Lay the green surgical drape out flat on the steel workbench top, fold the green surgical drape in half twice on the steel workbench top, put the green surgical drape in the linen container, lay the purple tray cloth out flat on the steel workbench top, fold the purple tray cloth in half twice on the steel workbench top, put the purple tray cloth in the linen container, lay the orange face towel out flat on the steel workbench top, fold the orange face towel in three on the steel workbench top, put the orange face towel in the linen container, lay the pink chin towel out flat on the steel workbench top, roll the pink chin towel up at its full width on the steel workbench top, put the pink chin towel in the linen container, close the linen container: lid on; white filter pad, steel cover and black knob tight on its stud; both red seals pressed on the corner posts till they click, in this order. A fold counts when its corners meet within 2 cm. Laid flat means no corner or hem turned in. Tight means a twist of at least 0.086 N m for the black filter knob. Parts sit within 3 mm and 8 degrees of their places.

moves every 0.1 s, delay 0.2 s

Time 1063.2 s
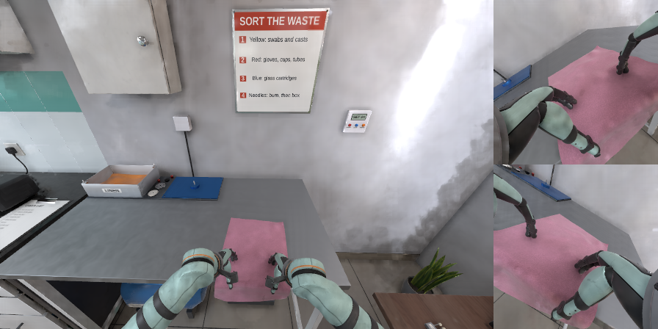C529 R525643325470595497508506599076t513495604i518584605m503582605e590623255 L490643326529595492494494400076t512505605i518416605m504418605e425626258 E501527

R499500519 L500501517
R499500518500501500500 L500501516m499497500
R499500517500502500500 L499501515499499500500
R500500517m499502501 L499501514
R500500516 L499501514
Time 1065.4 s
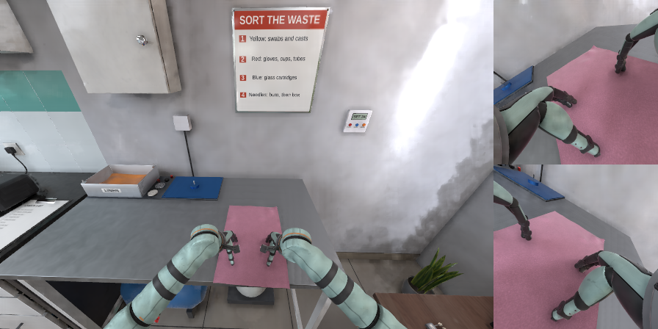C529 R524643343470595497511507599078t513495604i518584605m503586605e584618269 L489643342529595493497493400078t512505605i518416605m503413605e428621269 E501527

R500500497 L499500496
Rm500497501
hold
Rm499496500
hold
R501499499i500499500 L500499499500499500500
R503497498500498500500 L499497498
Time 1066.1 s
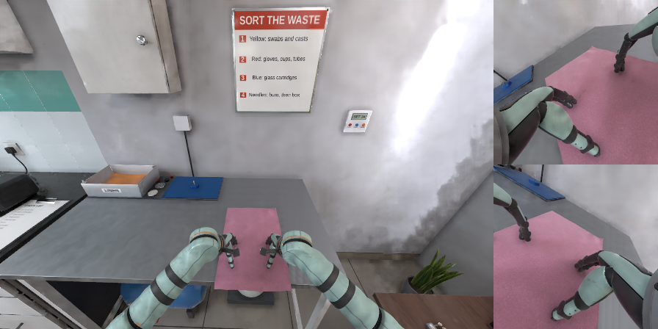C529 R524643341470595497511507599077t513495604i518584605m504585605e585619268 L489643340529595492497493400076t512505605i518416605m504416605e428622268 E501527

R505495495501495500500t500502500m500499500 L499495496501500500500i500501500
R507493491503493500500t500508501i500496501m500497500 L499492493503499500500t501495501i500504501m500502500
R505492481506494500500t500505500i500495500m500495500 L499492484506499500500t500499500i500502500m500502500
R502493469510497500500t500504500m500495500 L499494472510500500500t500494500i500505500m500505500e487508475
R500496464513499500500t500507499i500493499m500491500 L499496465513500500500t500491499i500509499m500510500e484509467
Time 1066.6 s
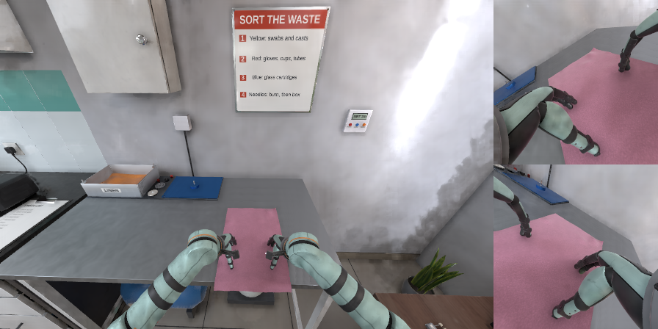C529 R526641337470596499503502600068t513500605i518580606m503580605e590619263 L489641336529596498499498400071t513503605i518419606m503419605e427623263 E501527

R499497465514500499500t500509500i500491500m500495500 L499497464514501500500i500511500m500511500
R499499470515500499500t500510500i500490500m500495500 L499499469515501500500t500491499i500511500m500511500
R499501475515499499500t500504500i500495500m500495500 L500501474515502500500t500497500i500505500m500505500
R499502479516498499500t500503500i500496500e512501470 L501502478516502500500t500496500i500505500m500505500
R499503482516498499500t500503500i500495500m500495500e511499472 L500503482516502500500t500496500i500504500m500504500
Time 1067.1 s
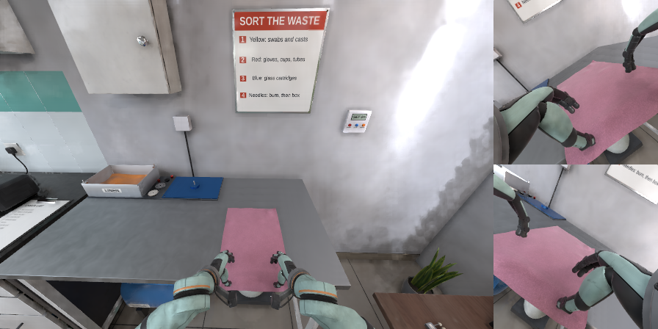C529 R526640322471593522502478598049t513509605i518569606m503573605e595623248 L488640322529593521498522403049t513492604i518431605m503431605e420627249 E501527

R499503484516498499500t500504500m500495500e507500472 L499504485516502500500t500496500i500504500m500504500
R499504488517499499500t500504500m500495500e504500473 L499505488517501500500t500496500
R499507491517500500500t500503500i500497500m500499500e500501475 L500507491517501499500t500496500i500503500
R500510493517500501500t500501500i500501500m500499500 L500510493517501499500t500499500i500499500m500499500
R500511496517500501500t500499500i500502500m500501500 L500511495517500499500i500498500m500498500
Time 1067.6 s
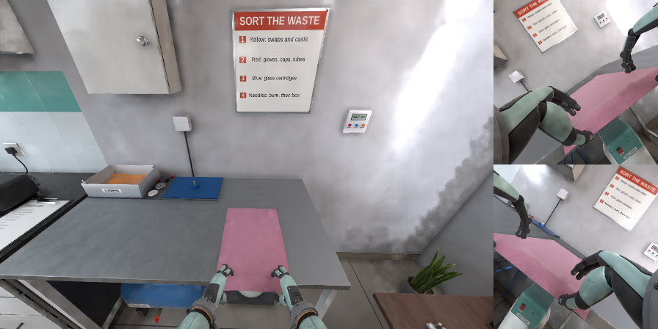C529 R526641315472583548499449586038t513514605i518564606m503565605e599624232 L488642315529583548495551414039t513488604i517436605m504436605e413627234 E501527

R500510498517500500500 L500510498517500498500e507502482
R500509501516500500500t500497500i500503500m500502500 L500509501515500499500t500502500i500497500m500497500
R499506505514500500500 L500507505513500499500m500498500
R499503509509499500500t500499500i500501500 L500503509509500499500t500501500i500499500m500499500
R500500512503499500500 L501500512
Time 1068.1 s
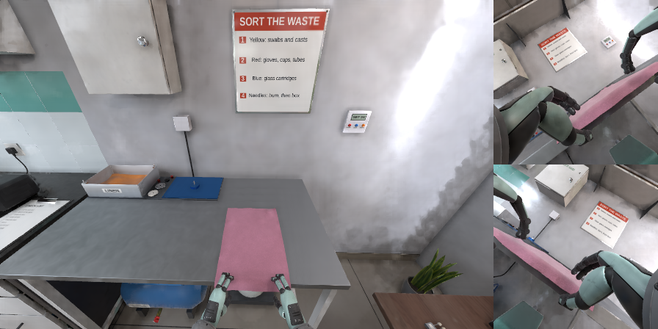C529 R526647315471562573499424565042t513512605i518567606m503567605e594626221 L488648315531563571496576435042t513488604i518433605m503433605e416628224 E501527

R501498511499500500500t500502500i500499500 L501497512500500501500t500498500i500501500
R500496506t500507499i500496499m500498499 L500496507t501493500i500504500m500502500
R500492501t500503500i500498500m500498500 L499493500t500498500i500502500
R500489496501500500500t500505500i500495500m500492500 L499490495t500495500i500505500m500508500
R500490494t500508500i500491500m500489500 L500490494t500496500i500509500m500512500
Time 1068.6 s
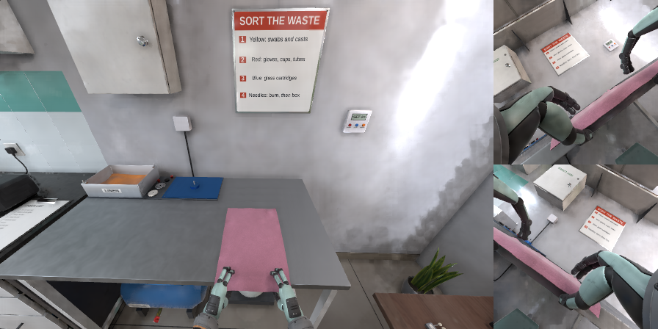C529 R526646319471561573499423564038t513515604i518565605m503566605e593626224 L488647319531561573495577437038t513485605i517435605m503434605e417628227 E501527

R500493496500500500500t500502500i500496500m500496500 L500493496t500495500i500508500
Rt500507499i500496499 L500496499t500496500m500506500
R500498500t500501500i500498500m500498500 L500497500t500496500i500504500
Rt500503500i500496500m500495500 L500498500t500496500m500501500
Rt500503500m500495500 Lt500499500
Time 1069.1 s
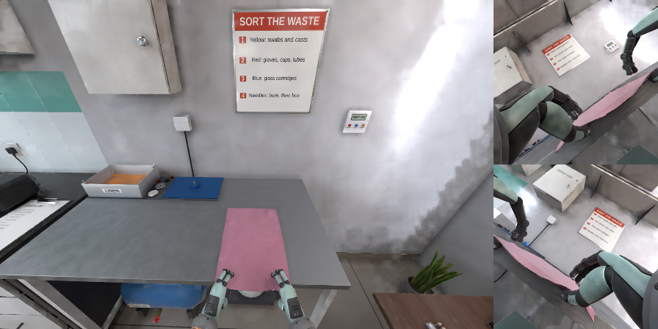C529 R526643318471561574499423563025t513522604i518558605m503559605e594626223 L488644317531561573495577437022t513480605i517444605m504446605e417628225 E501527

Rt500502500i500499500m501500500 Lt500494499i500505499m500504499
Rt501509498i500495499m500498499 Lt500498500i500501500m500501500
Rt500499500i500501500m501500500 Lm500499500
Rt500505499i500496499m500497500 Li500498500m500498500
Rt500509497i500493498m500496499
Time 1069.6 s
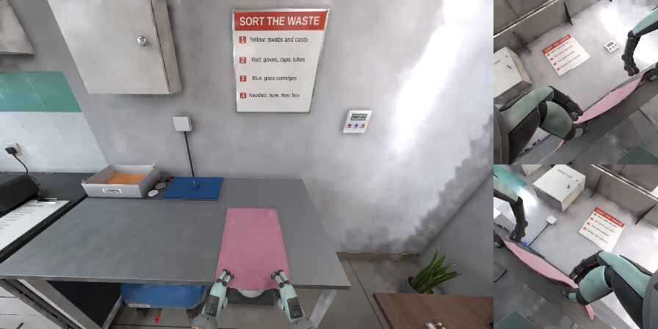C529 R526643318471561574499423563014t513527604i518553605m503555605e594626223 L488644317531561573496577437014t513475604i517448605m504448605e417628225 E501527

Rt499498501i500500501m500499501
R500499499t500501500i500499500m500499500 L500499499
R500500497t500494502i500504501m500501501 L500500497t500499500
R500500497t500501501i500497500m500495500 L500500497t500494500i500504500m500505500
R500499498t500502501
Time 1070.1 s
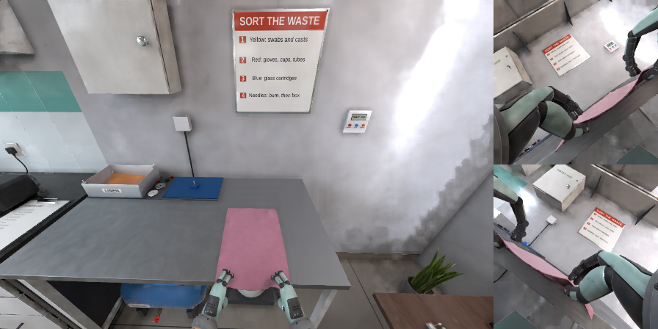C529 R526643317471561574499423563010t513529604i518551605m504552605e594626222 L489644317531561573496577437017t513476605i517447605m504446605e417628225 E501527

Rm500495500 L500499499t500494500i500504500
R500499499t500505500i500496500m500495500 Lt500495500i500505500m500505500
Rt500505500i500496500m500495500 Lt500495500m500505500
Rt500505500m500495500 Lt500495500i500505500m500505500
Rt500505500i500496500m500495500 Lt500494500i500505500m500505500
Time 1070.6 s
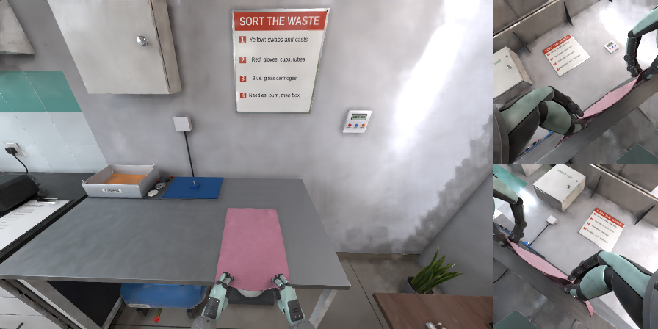C529 R526643317471561574499423563003t513532605i518547605m504546605e594626222 L489644316531561573496577437004t513468605i517452605m504452605e417628224 E501527

Rt500506500i500495500m500494500 Lt500494500i500506500m500505500
Rt500508499i500494499m500494499 Lt500492499i500507499m500506500
Rt500504498i500493498 Lt500495498i500507498
Rt500511497i499493498m500493497 Lt501485496i499510497m500506498
Rt501518494i498490496m501491495 Lt502478493i498514495m501508496
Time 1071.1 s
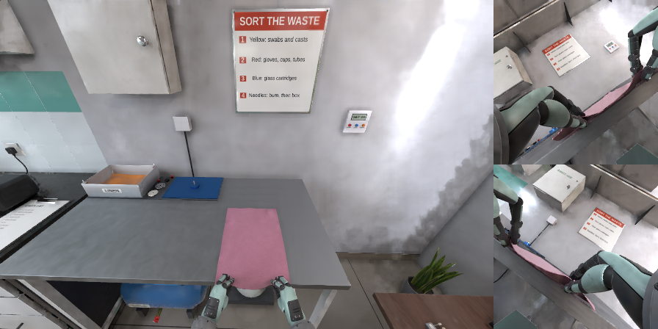C529 R526643317471561574499423563000t513532606i518545606m503543608e594626222 L489644316531561573496577437000t512467606i518455606m503457607e417628224 E501527

Rt502525491i498486494m501490494 Lt503472490i498516493m501509495
Rt502527490m501489494
Ri500486494
hold
hold
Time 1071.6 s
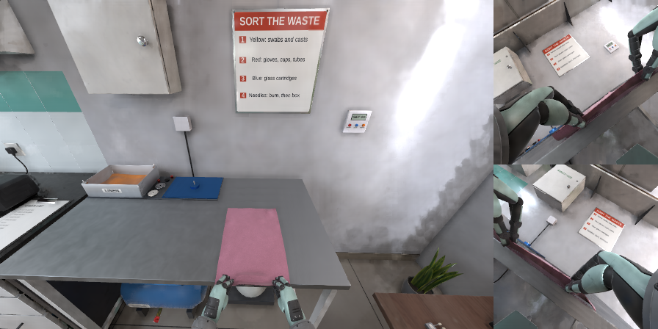C529 R526643317471561574499423563000t512533606i514543605m506542607e594626222 L489644316531561573496577437000t511466606i517457606m503459607e417628224 E501527

R500498501497501500500 L499498501497500500500
R500497502493501499500 L499497502493500500500
R500496503490501499500 L500496503490499501500
R500494504487502499500 L500495505487499501500
R500494505484502498500 L500495505484499501500
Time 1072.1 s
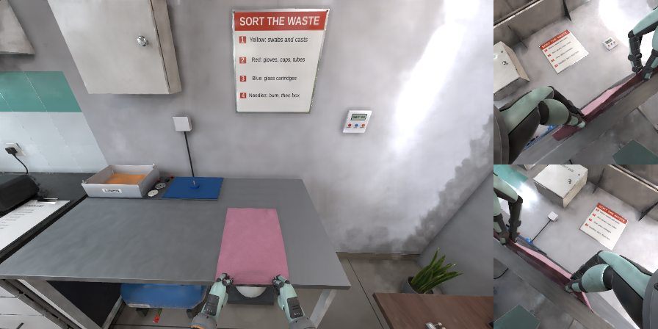C529 R526643317472566570499427569000t513533606i515543605m507543608e594626222 L488644317531566568496573432000t511466606i517457606m503459607e417628225 E501527

R499495505484501498500 L500495504484499501500
R499496504484501498500 L501495504484499501500
R500495504484502498500e497501521 L501496505484499502500
R500495504484502498500 L500496504484499501500
R500495505484501499500 L500496504484499501500e507501520
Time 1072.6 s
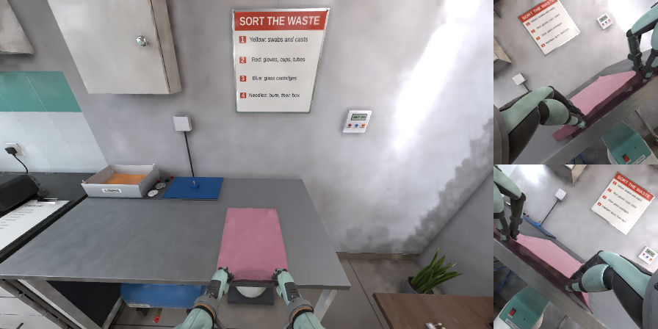C529 R526642319476584549500450587000t513534606i515543605m507543608e593627229 L489643319528584547496550413000t511466606i517457606m503459607e417628232 E501527

R499496504483501499500 L500496504484499501500
R499496504484501498500 L500496505484499501500
R500496504484501498500 L500496505484499501500
R500496505484502499500 L500496504484499501500
R500497505484502499500 L500497504484499500500
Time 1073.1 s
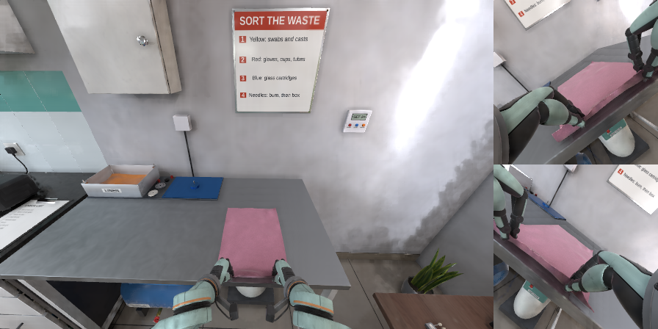C529 R526641321480596522501478598000t513534606i515543605m507543608e587628240 L489641321526594520497522402000t511465605i517457606m503459607e423629242 E501527

R500497504484501498500e479500520 L501497504484499500500e519499518
R500497504484500498500e481499521 L500498504484499501500e513496523
R500498504484500499500e485496522 L500498504484500501500e507494526
R500499504484501500500e492494525 L500499504484500501500e504492527
R500498504484500500500e496491526 L500499504484500501500e501490528
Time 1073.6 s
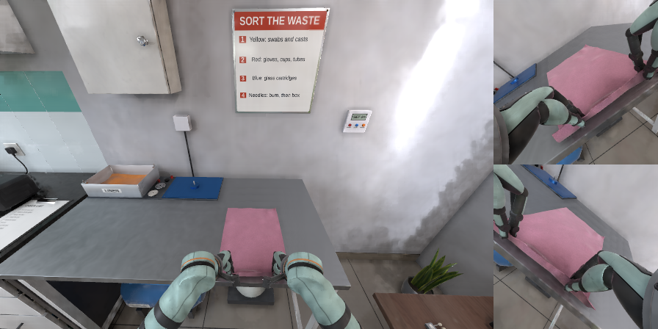C529 R526641323482598492502509600000t514534606i515543605m507543608e576629250 L489641322526596491498491400000t511465605i517457606m503458607e432629252 E501527

R500499504485500500500e499490526 L500499504484500500500e499488528
R500500505485500500500e502488526 L500499504485500500500e498487527
R500500504484500500500e503486526 L500500504485500501500e502488523
R500500504485500501500e500487523 L500500504485500501500
R501500503488500501500e500490517 L500499503488500500500
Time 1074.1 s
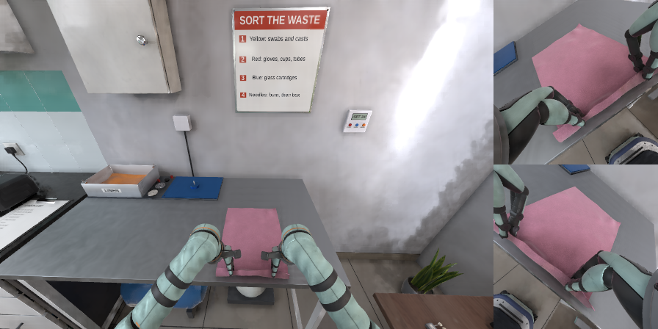C529 R526641325483590460502541591000t514534606i515543606m507543608e574622266 L489641324525588460498459409000t511465605i517457606m503458607e433622269 E501527

R501499501492500500500e502492512 L500499501492500500500
Re503495507
R500498499
hold
hold
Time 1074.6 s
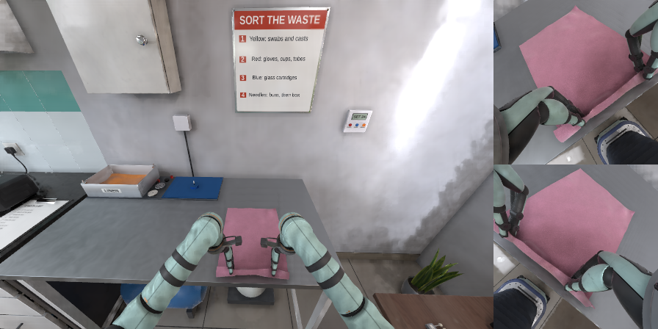C529 R526642325482584449502553585000t514534606i515543605m507543608e575619271 L489641325525582449499447415000t511465605i517457606m503458607e435620273 E501527

hold
hold
R500499499499500501500 L500499500
R500499500498497501500 L500499500498500500500
R500499502497495502500 L500500501496500500500
R500500503495492503500 L500500503495500500500
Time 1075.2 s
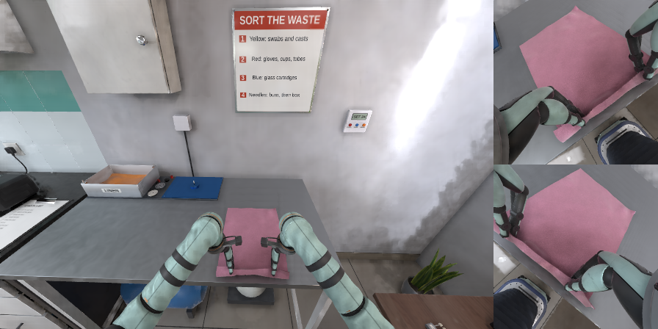C529 R526642325482583448501553585000t514534606i515543606m507543608e575619272 L489641325525582448499447415000t511465605i517457606m503458607e435620273 E501527

R499501504494490503500 L500500503494500500500e498492511
R499501503495492503500 L500500503495500500500e495491512
R500499502496494502500 L500500502496499500500e495493509
hold
R500498499
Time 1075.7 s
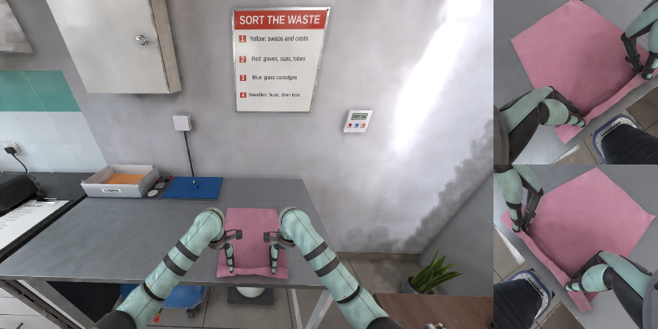C529 R525643327486577438487561578000t514534606i515543605m507543608e573616275 L489642327525577441499439421000t511464605i517457606m503458607e434616277 E501527

hold
hold
hold
hold
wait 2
R500499499502500501500 L499498499503500500500
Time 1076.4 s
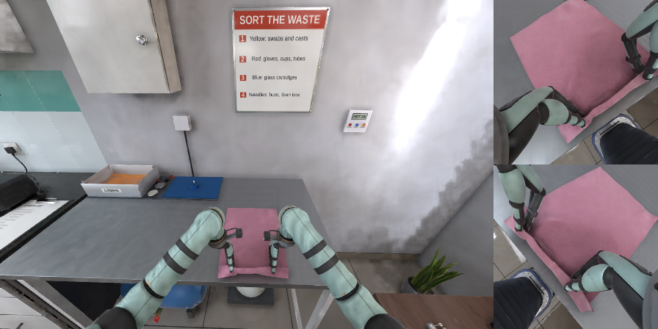C529 R525643327487577437485561578000t514534606i515543605m507543608e573615277 L489642327525576440499438421000t511464605i517457606m503458607e434616279 E501527

R501499499505500501500t501524491m497489494 L499498499506500500500t504476491
R501498499509501501500t500518493i501490496m497492495 L500499499510501500500t503483494i500511496m501506496
R501498500513502502500t500509497i502494498m497496497 L500499500514501500500t501493498i500506498m501503497
R501498500514502503500t499498498i502503499m498505498 L500498500516500500500t501504500i500497500m500496498
R501498500514502502500t499503498i502499500m499499498 L500498500516500500500t501498499i499500500m500501498
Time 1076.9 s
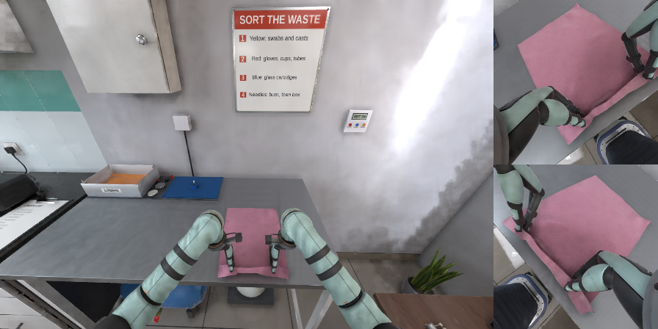C529 R526643328485582445485553584000t513534606i515543606m505543607e574617274 L489642327525583449499448415000t512465606i518457606m503458607e433617276 E501527

R500499500514503502500t498498498i501505499m499505498 L500499500515500499500t501502498i499493500m500496498
R500499501515503502500t498501498i501502499m500502498 L500499501514500499500t502498498i500498499m500500499
R501499501515504502500t498496498i501506499m500506499 L500499501514500500500t502504497i500490499m500493499
R501500501515505502500t499498500i500504500m500503501 L500499501514500500500t501502499i500497499m500498500
R500500500515505502500t500496501i500504501m500503501 L500499500514500499500t500506500i500495500m500495501
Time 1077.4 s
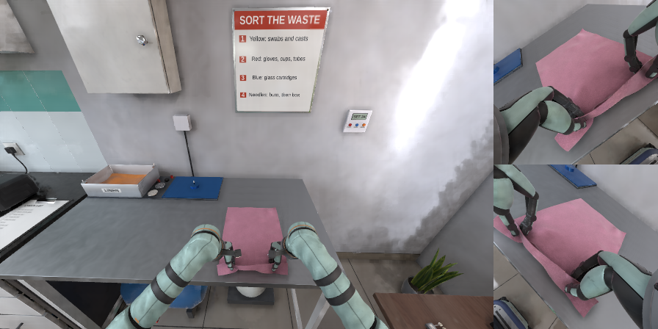C529 R526643330478594474489524596003t512532604i518547605m503548604e577624262 L489642329525594478498477403001t513467604i518453605m503454605e428622267 E501527

R500499500515505501500t501497501m500502501 L500499500514500499500m500497501
R500500500514506501500 L500500500512500500500
R500500500513506501500i500501500 L500500500510500500500t500502501m500498500
R500499500511505500500t500499500m500501500 L501499500507500499500
R500499500507504500500 L500498500505500499500
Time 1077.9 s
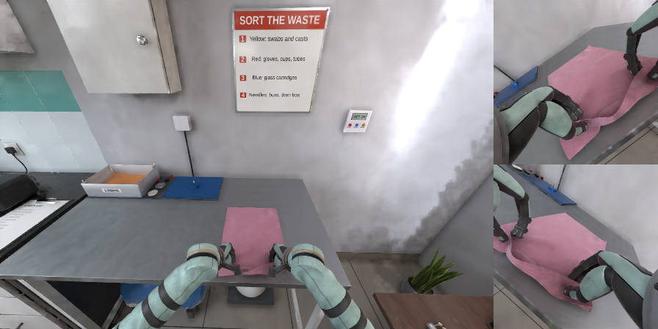C529 R526643332475597502499497600011t513528604i518551606m503551605e580627252 L489643331525597500498501400012t513473604i518448605m503449605e424624262 E501527

L500499500503500500500
R500499499501500500500 L500499499
R500499499501500500500
hold
hold
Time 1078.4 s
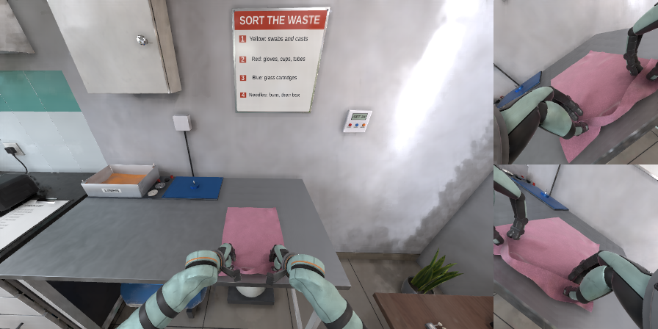C529 R526643332475596510502490600012t513527604i518552606m503552605e580628249 L489643331526597505498506400013t513473605i518448605m503448605e423624260 E501527

R500498499
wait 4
R500498500501500500500 L499498499502500500500
R500498501503500500500 L499498499504500500500
R500498501505500500500 L500498500507500500500
R500498501506500501500 L501498500510500500500
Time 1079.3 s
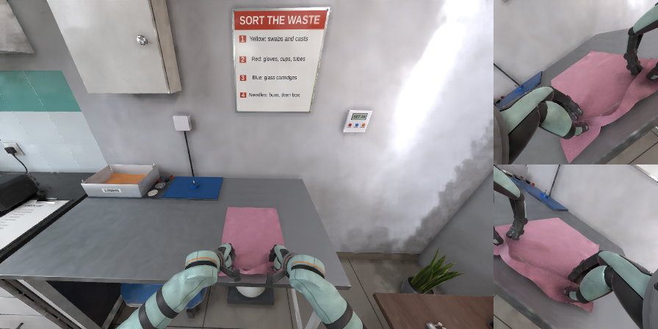C529 R526643332475596510502490599012t513527604i518552606m503552605e580628249 L489643331526596506498507400013t513473605i518448605m503448605e422624260 E501527

R500499500506500501500 L501499499508500499500
R500501499505500500500 L500501499505500499500
R500501499503500500500 L500501500503500500500
R500500499502500500500 L500501499502500500500
L500500499
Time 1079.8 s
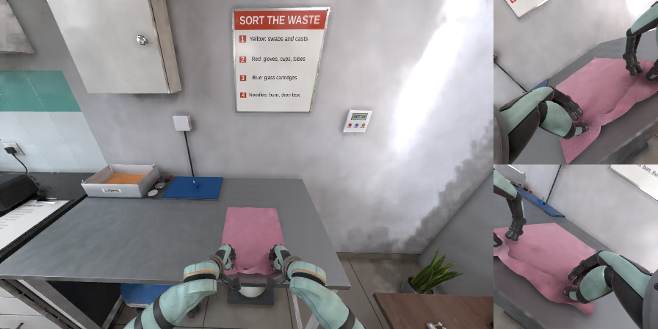C529 R526643334475595520503480598012t513527604i518552606m503552605e582628247 L489643332526595519498520402013t513473605i518448605m503448605e420625257 E501527

R500499499
hold
hold
hold
hold
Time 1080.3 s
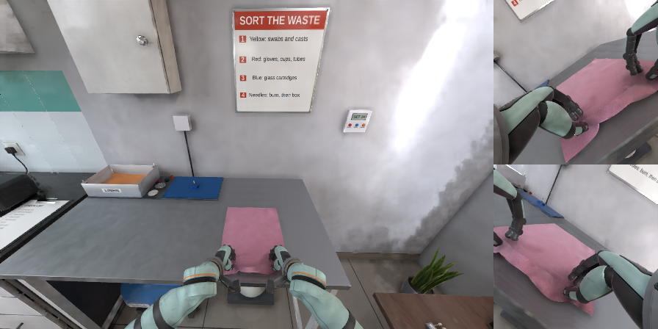C529 R526643334475594521503479598012t513527604i518552606m503552605e583628246 L489643332526594520498521402012t513473605i518448605m503448605e420625256 E501527

R501499500t500499500 L499499499t499501500
R502499500 L498499499
R502499499 L498499499
R502499499 L498499499
R502498499 L498499499
L498499500
R501499499 L498499500
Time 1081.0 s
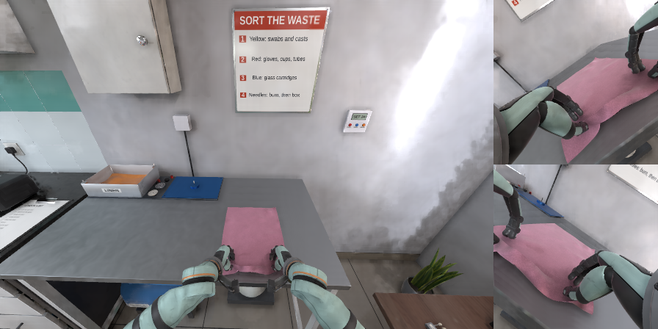C529 R527643334475594521503479598013t513527604i518552606m503552605e583628246 L488643332526594520498521402012t513473604i518448605m503448605e419624256 E501527

L499499499
Rt499500500
hold
hold
hold
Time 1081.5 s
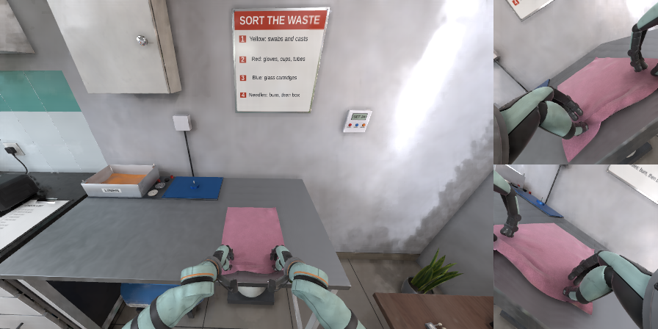C529 R527643334475594521503479598013t513527604i518552606m503552605e583628246 L487643332526594520498521402012t513473604i518448605m503448605e419624256 E501527

hold
R500499500497500500500 L500499500497500500500t498501500
R501499501493500501500 L500498501494500500500
R500498502489500501500 L500498502490500500500
R500498502486500501500 L500498503486500500500
R500498502484500501500 L500498502483500500500t501500500
R500498502484500500500 L500497502484500500500e510494519
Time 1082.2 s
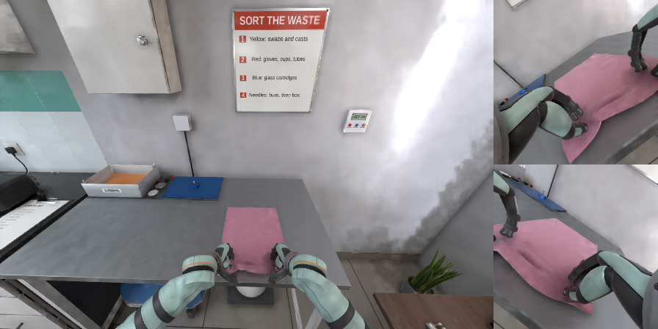C529 R527643334474596509503491600013t513527604i518552606m503552605e582628249 L487643333526596509499509400013t512474604i518448605m503448605e420624259 E501527

R500499501487500500500 L500499501487500500500e507494516
R499499500490500500500 L500500500490500500500
R500500497494499500500 L500499497494500501500
R500500494 L500499495
R500499492 L500499493
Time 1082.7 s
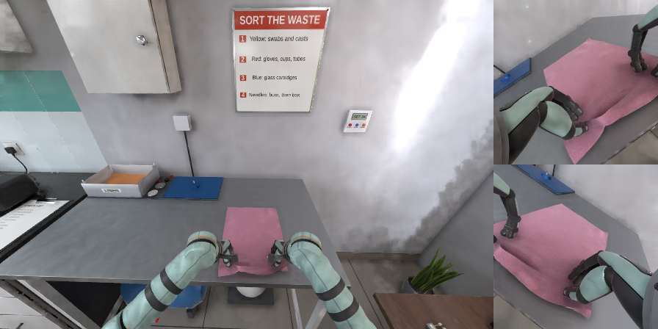C529 R527644334473595486503516599012t512527604i518552606m503551605e576626258 L487643333527595485498485401013t512474604i518448605m504449605e425622266 E501527

R500500491m500502501 L500499492
R500500491 L500500491
R500500490 L500500490m500499501
R500500488m500502501 L500499489
R499500486 L500499489
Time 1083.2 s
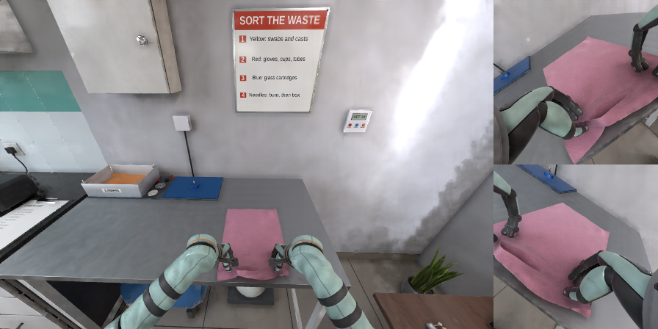C529 R527644330473595485502516599012t512527604i518552606m504551605e576627255 L487643328526595484499484401013t512474604i518448605m504449605e425623264 E501527

R499500485m500503501 L500500488
R499500485 L500500488
R499499487 L500500490m500498501
R500500491 L499500492
R500500495m500502501
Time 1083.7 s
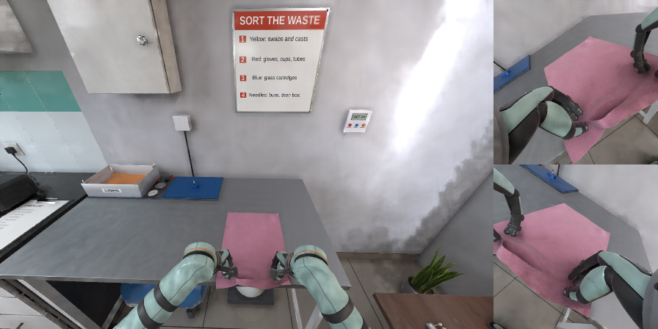C529 R527644323473595485502516599013t512527604i518552606m504552605e576628250 L487643323526595484499484401013t512474604i518448605m504449605e424624261 E501527

hold
Rm500501502 Lm499498501
hold
hold
L500500499
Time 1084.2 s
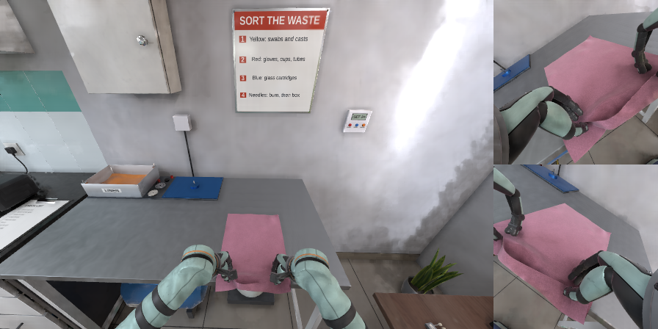C529 R527644322473595485502516599013t512527604i518552606m504552605e576629249 L487643322526595484499484401013t512474604i518448605m503449605e424624260 E501527

Rm499502501
Lm500497501
hold
R500500500m500503501
R500500501m500503501 L500500500
R500500502 L500499501
R501500503 L500499502
R501499503503501500500 L500499501503500499500
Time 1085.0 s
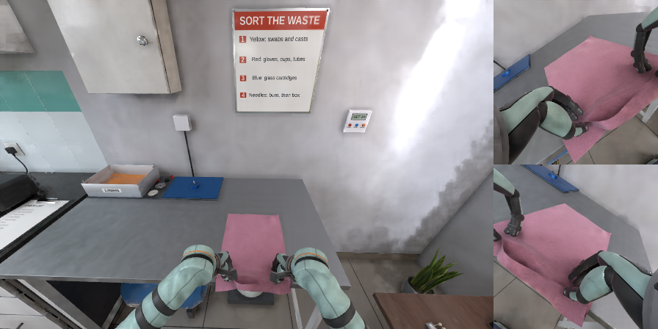C529 R527644322473595485502516599012t512527604i518552606m503551605e576629249 L487643322526595484499484401013t512474604i518448605m503448605e424624260 E501527

R500499501507501500500 L501499499507500499500
R500498498511500500500m500504502 L501498497511500500500m500499501
R500497497515500500500i500499500 L500497497515500500500
R500496497517500500500m500502501 L500496497516500500500
R500495497517500500500m500498499 L501496496516500499500m500502499
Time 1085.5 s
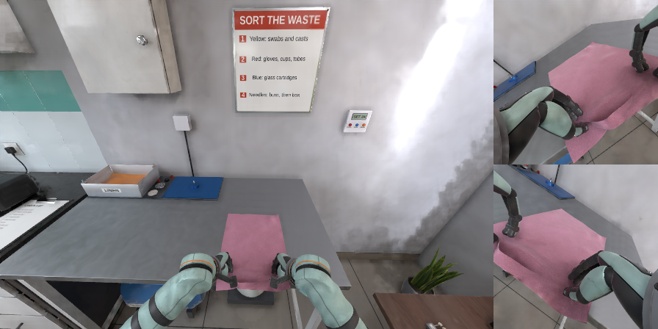C529 R527643323473596497503504600014t512527604i518552606m503553606e579629246 L487643322526596496499496400013t512474604i518448605m503447606e422625257 E501527

R500496496515500500500t500501500 L501497496516500499500t500497500i500501500
R500498496514500500500m500497499 L500498497514500500500t501493498i500504499m500503499
R500499494511500499500 L500498494511500500500t500498500i500501500m500501500
R499498490508500500500t500499500i500501500m500500499 L500498490507500499500t500502500i500499500m500499500
R500499488t500498500i500502500m500502500 L500499487t500505501i500496501m500497500
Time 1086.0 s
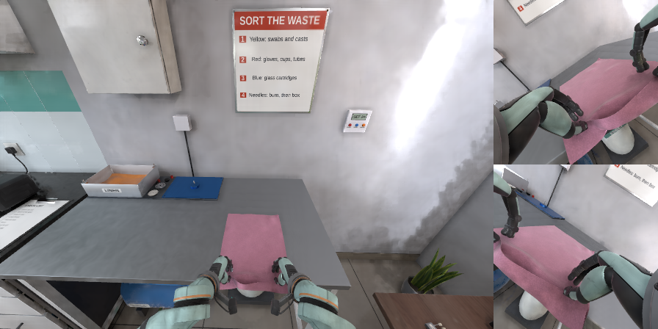C529 R527642322474593526503474597011t512527604i518551606m503552606e585629235 L487642321526593525499526404007t513469603i518451605m503450605e416626248 E501527

R500499487500500500500t500499500i500501500m500501500 L500499487t500503500i500498500m500499500e496499493
R500500488495500500500t500494500i500506500m500505500 L500501489495500500500t500507500i500494500m500494500e499500498
R500502490489500500500t500496500i500504500m500504500e497501503 L500502490489500501500t500505500i500496500m500496500
R500503493488500500500t500495500i500505500m500505500 L500503493489500501500t500506500i500494500m500494500
R500503497492500500500t500494500i500505500m500506500 L500502497492501500500t500506500i500494500m500494500
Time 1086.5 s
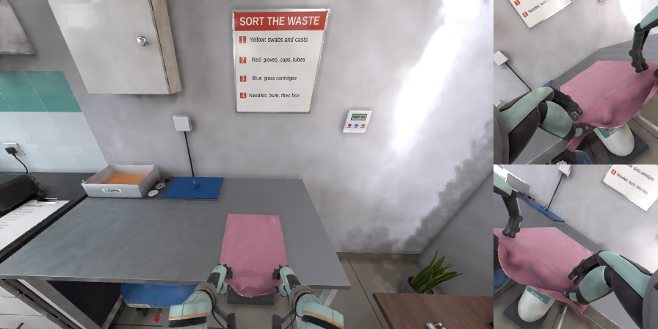C529 R527643316474594521503479598020t512523604i518556606m503555605e586629231 L487643315527594520499521402020t513477604i518445605m503444605e416626245 E501527

R499502499495499500500 L500502499
R499501499m500503500 L500501500498500500500
R500501499 L500501499
hold
R500500499 L500500499
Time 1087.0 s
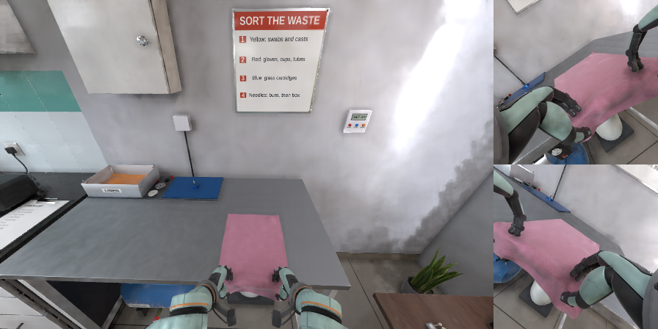C529 R527645315474596513502487599030t512518604i518560606m503561605e584630233 L487644314527596512498513401031t513482604i518439605m503439605e417627245 E501527

R500500500
Lm500501501
hold
hold
hold
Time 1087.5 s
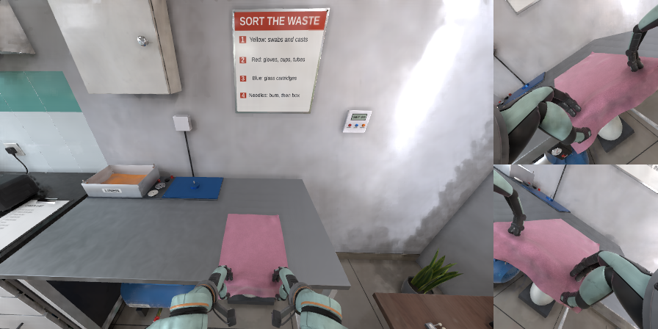C529 R527645315474596513502487599031t512517604i518560606m503561605e584630233 L487645314527596512498513401031t513483604i518439605m503438605e417627245 E501527

hold
hold
hold
hold
hold
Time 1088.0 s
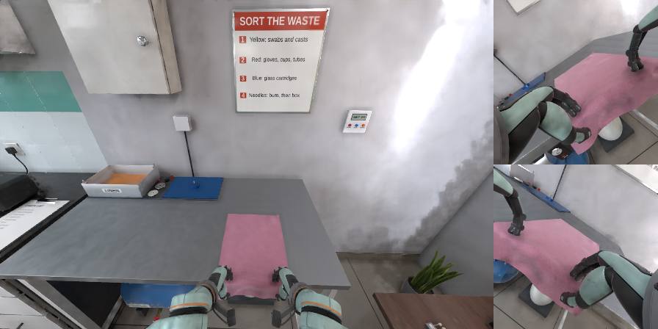C529 R527645315474596513502487599031t512517604i518560606m503561605e584630233 L487644314527596512498513401031t513483604i518439605m503439605e417627245 E501527

Rm500501501
hold
Lm501501500
hold
hold
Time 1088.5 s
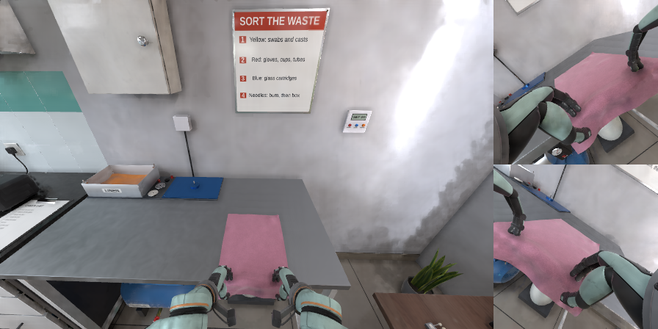C529 R527645315474596513502487599031t512517604i518560606m504561605e584630233 L487644314527596512498513401031t513483604i518439605m503439605e417627245 E501527

hold
Lm499500501
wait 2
R500500500497501501500 L500500501497500500500
R500499502494501501500 L500499502494500500500
R500498504490500500500 L500498504490500500500
R500498505487500500500 L500498505487500501500
